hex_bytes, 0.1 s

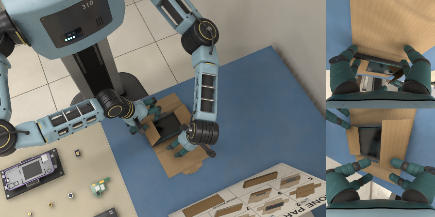R -77 1029 420, 49 86 12, -74 49 -47, 34, tips 19 -25 109, 19 25 110, -19 25 110, -19 -25 109. L 38 1042 348, -22 95 23, -68 2 -73, 98, tips 19 57 131, 19 -57 131, -19 -57 131, -19 58 131. Base. Camera 1868, -3 91 41, 100 3 0

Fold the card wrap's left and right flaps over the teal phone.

7F77FF83D83D84A7DEB3C8008008008008008008008008008008008008008008008008008001DE800800800800800800800800800800800800800800800
